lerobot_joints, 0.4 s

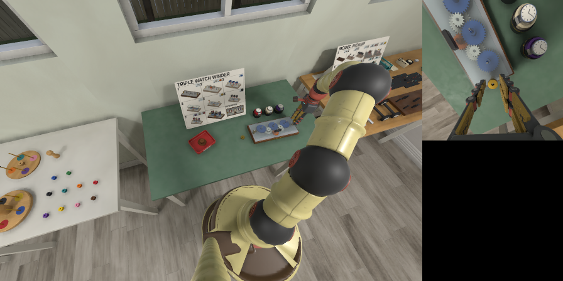R joints 37 32 28 73 0 47 69, 567 -399 80, 0 0 -100, 96 -27 0, 36. Torso joints 254. Base. Camera 43 180 887, 47 -4 -88, -9 -100 0
{"j1.pos": 36.8, "j2.pos": 31.5, "j3.pos": 28.5, "j4.pos": 72.7, "j5.pos": 0.1, "j6.pos": 47.0, "j7.pos": 68.9, "grip.pos": 27, "t1.pos": 253.7, "forward.pos": 0.0, "left.pos": 0.0, "turn_left.pos": 0.0}

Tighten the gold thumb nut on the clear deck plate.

{"j1.pos": 36.7, "j2.pos": 31.6, "j3.pos": 28.4, "j4.pos": 72.6, "j5.pos": 0.0, "j6.pos": 47.2, "j7.pos": 18.2, "grip.pos": 27, "t1.pos": 253.7, "forward.pos": 0.0, "left.pos": 0.0, "turn_left.pos": 0.0}
